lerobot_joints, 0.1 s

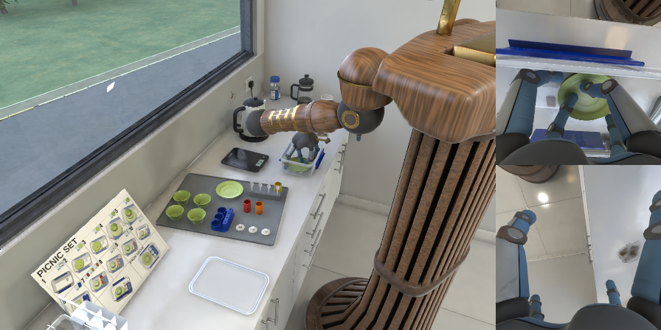R joints 71 73 -105 103 71 -80 61, 607 -425 120, -1 2 -100, 90 -43 -2, 195, tips 0 -110 179, 146 0 158, 0 110 179, -146 0 157. L joints 13 66 -103 85 66 -75 68, 610 -91 37, 0 0 -100, -98 18 0, 12, tips 0 17 179, 51 -1 180, 0 -14 179, -105 2 178. Torso joints 503. Base. Camera -478 1032 1102, 67 -47 -57, -59 -81 -2
{"right_j1.pos": 71.4, "right_j2.pos": 73.4, "right_j3.pos": -105.0, "right_j4.pos": 103.0, "right_j5.pos": 71.2, "right_j6.pos": -79.6, "right_j7.pos": 61.1, "right_grip.pos": 100, "right_thumb_x.pos": 0.0, "right_thumb_y.pos": -109.6, "right_thumb_z.pos": 179.1, "right_index_x.pos": 145.5, "right_index_y.pos": 0.1, "right_index_z.pos": 157.8, "right_middle_x.pos": 0.4, "right_middle_y.pos": 109.6, "right_middle_z.pos": 178.8, "right_ring_x.pos": -146.0, "right_ring_y.pos": 0.4, "right_ring_z.pos": 157.3, "left_j1.pos": 12.6, "left_j2.pos": 66.1, "left_j3.pos": -103.3, "left_j4.pos": 84.6, "left_j5.pos": 66.5, "left_j6.pos": -75.4, "left_j7.pos": 67.6, "left_grip.pos": 6, "left_thumb_x.pos": 0.0, "left_thumb_y.pos": 17.4, "left_thumb_z.pos": 178.9, "left_index_x.pos": 50.6, "left_index_y.pos": -1.4, "left_index_z.pos": 180.3, "left_middle_x.pos": -0.3, "left_middle_y.pos": -14.4, "left_middle_z.pos": 179.1, "left_ring_x.pos": -105.1, "left_ring_y.pos": 1.8, "left_ring_z.pos": 177.9, "t1.pos": 503.3, "forward.pos": 0.0, "left.pos": 0.0, "turn_left.pos": 0.0}

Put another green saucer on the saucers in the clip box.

{"right_j1.pos": 71.4, "right_j2.pos": 73.4, "right_j3.pos": -105.0, "right_j4.pos": 103.0, "right_j5.pos": 71.2, "right_j6.pos": -79.6, "right_j7.pos": 61.0, "right_grip.pos": 100, "right_thumb_x.pos": 0.0, "right_thumb_y.pos": -110.2, "right_thumb_z.pos": 179.2, "right_index_x.pos": 144.8, "right_index_y.pos": 0.3, "right_index_z.pos": 158.3, "right_middle_x.pos": 0.4, "right_middle_y.pos": 109.9, "right_middle_z.pos": 179.2, "right_ring_x.pos": -145.3, "right_ring_y.pos": 0.4, "right_ring_z.pos": 158.0, "left_j1.pos": 12.7, "left_j2.pos": 66.0, "left_j3.pos": -103.4, "left_j4.pos": 84.6, "left_j5.pos": 66.4, "left_j6.pos": -75.4, "left_j7.pos": 67.7, "left_grip.pos": 7, "left_thumb_x.pos": 0.0, "left_thumb_y.pos": 17.2, "left_thumb_z.pos": 178.9, "left_index_x.pos": 50.8, "left_index_y.pos": -1.4, "left_index_z.pos": 180.1, "left_middle_x.pos": -0.5, "left_middle_y.pos": -15.0, "left_middle_z.pos": 179.4, "left_ring_x.pos": -101.0, "left_ring_y.pos": 0.9, "left_ring_z.pos": 178.1, "t1.pos": 503.3, "forward.pos": -0.1, "left.pos": 0.2, "turn_left.pos": 0.0}
